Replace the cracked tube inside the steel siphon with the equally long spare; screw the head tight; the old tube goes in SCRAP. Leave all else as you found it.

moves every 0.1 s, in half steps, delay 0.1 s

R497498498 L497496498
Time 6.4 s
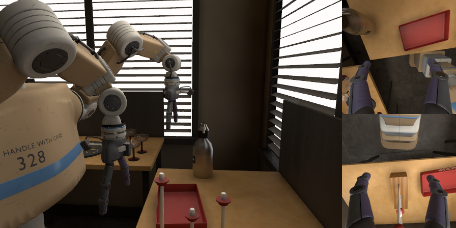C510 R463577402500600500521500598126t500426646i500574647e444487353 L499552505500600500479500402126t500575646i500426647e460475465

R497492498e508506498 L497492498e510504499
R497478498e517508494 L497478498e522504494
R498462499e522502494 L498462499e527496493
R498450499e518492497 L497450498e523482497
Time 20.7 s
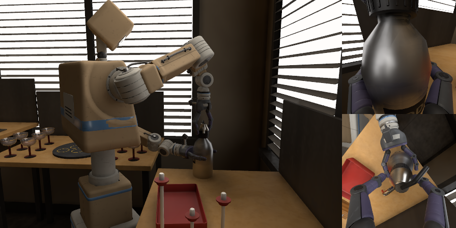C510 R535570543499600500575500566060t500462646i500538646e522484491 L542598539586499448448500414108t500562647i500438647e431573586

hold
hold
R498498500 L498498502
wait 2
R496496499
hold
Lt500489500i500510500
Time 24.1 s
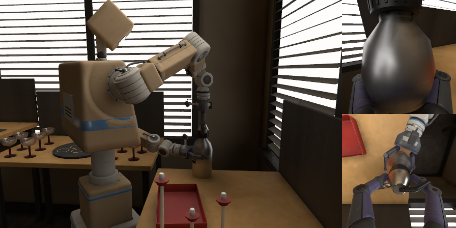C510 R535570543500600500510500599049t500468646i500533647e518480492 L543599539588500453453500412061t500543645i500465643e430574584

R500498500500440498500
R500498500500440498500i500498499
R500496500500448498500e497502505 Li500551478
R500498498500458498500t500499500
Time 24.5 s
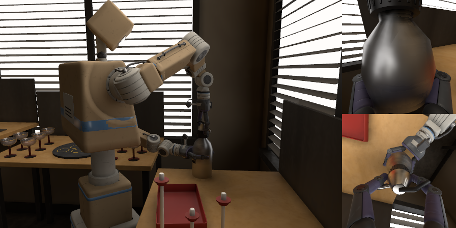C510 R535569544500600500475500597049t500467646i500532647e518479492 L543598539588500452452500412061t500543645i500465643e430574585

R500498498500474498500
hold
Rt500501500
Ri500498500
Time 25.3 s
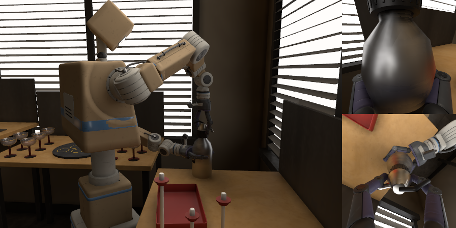C510 R535569544500600500450500587049t500467646i500533647e518479492 L542598539586499449449500414061t500543645i500465643e431573586

R500496498500404500500t500501499
R500496498498390500500e497504505
R498496498498388500500e501510506
R498496498500388500500i500496499
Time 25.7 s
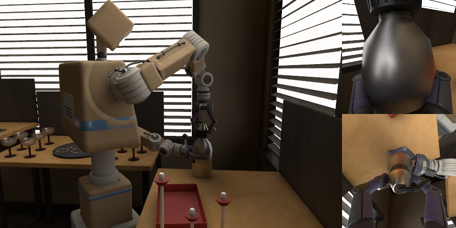C510 R535569544500600500408500538048t500468646i500533647e518479493 L542599539586499449449500414061t500543645i500465643e431573586

R498496498500388500500e497500504
R498496498500386500500e499506504
R498496500500386500500i500496499e499506504
R498496498500386500500e499504504
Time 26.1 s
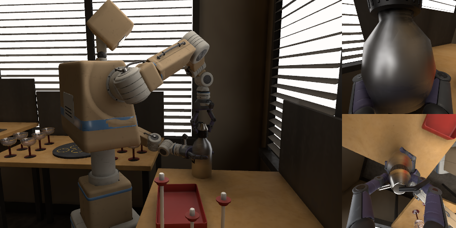C510 R535569544500600500409500459048t500468646i500532647e518479492 L542599539586499449449500414061t500543645i500465643e431573586

R498496498500384500500i500496499e499502504 Li500551479
R498496498500386500500e499504504
R498496498500388500500t500500501e497502504
R498496498500386500500e497502504
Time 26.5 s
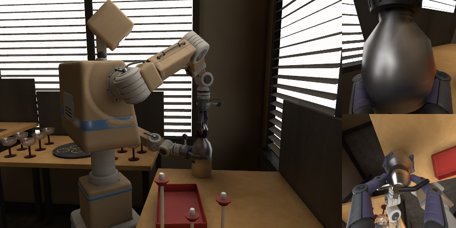C510 R536569544500600500469500405047t500468646i500531646e518479493 L542599539586499449449500414061t500543645i500466643e431573586

R498496498500384500500i500497500e499502504
R498498498500384500500e499504504
R498498498500384500500t500502500i500499500e499504504
R496496497500386500500e497500504
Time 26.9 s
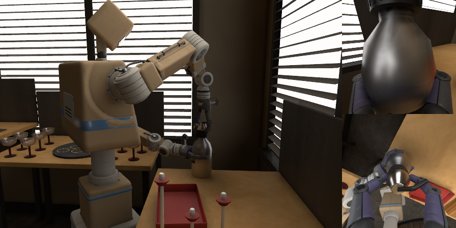C510 R536569544500600500550499413047t500466647i500530646e517479493 L542599539586499449449500414061t500543645i500466643e431573586

R496496497500388500500t500503499e497500504
R498498498500390500500i500501500
R498498498500398500500t500504499
R499496496500424500500
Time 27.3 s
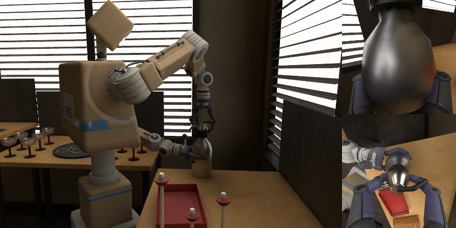C510 R536569544501600500597499478047t500467646i500530646e517478493 L542599539586499449449500414061t500544645i500466643e431573586

R499496496500448500500i500501500
R499498496500474500500
Ri500501501
hold
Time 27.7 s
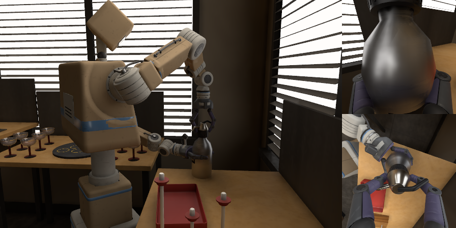C510 R535569544501600500598499518047t500467646i500531646e515476493 L542598539586500449449500414061t500544645i500466643e431573586

Rt500503499
R498494498500504500500t500498500i500505500
R498484498500524500500t500497500
R498470498500550500500t500496500
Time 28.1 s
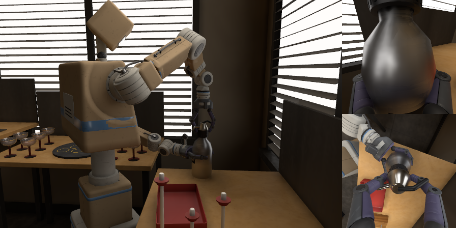C510 R535568544501600500599500516050t500467646i500533647e515476493 L542599539586500449449500414061t500544645i500466643e431573586

R498452498500578500500
R498440498500602500500t500499500
R498438498500610500500 Lt500460488i500551480
R496444499500612500500
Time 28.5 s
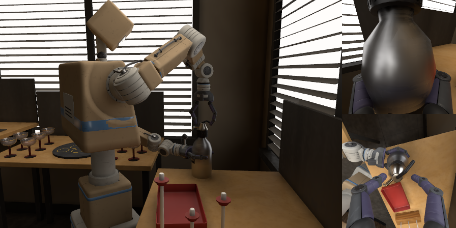C510 R536558544500600500589500455057t500463646i500536647e514474492 L542599539586499448448500414061t500544645i500466643e431573586

R496462499500614500500
R496482497500616500500
R496496497500614500500e502510509
R496498497500614500500e496502507
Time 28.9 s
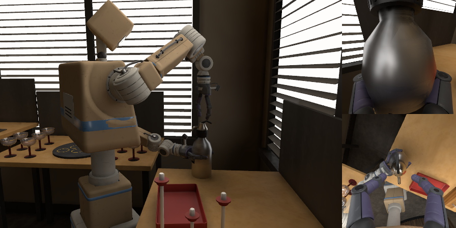C510 R536552544500600500527500404057t500463646i500536647e514474492 L542599539586499448448500414061t500544645i500466643e431573586

R496498497500616500500e496502507
R498498498500616500500e498504508
R498498498500616500500e499504506
R496498497500614498500e499504506
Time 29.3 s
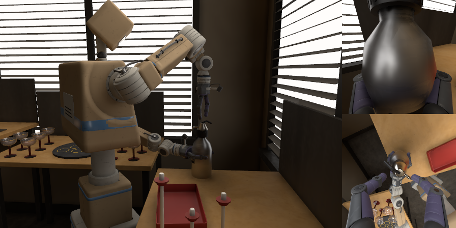C510 R536552544500600500445500417057t500463646i500536647e514474492 L542599539586499448448500414061t500544645i500466644e431573586

R496498497500614498500e497504505
R496498497500616500500e497502505
R498498498500616500500e497502505
R498498498500616500500e497502504
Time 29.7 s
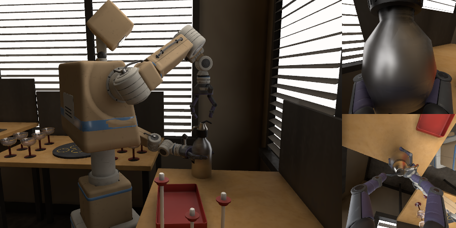C510 R535552544501600500401501486057t500463646i500536647e514474492 L542599539586499448448500414061t500544645i500466644e431573586

R496498497500614500500e497504504
R496500497502616500500e501506504
R498510498502618500500e505510503
R498524498500618500500e511520504
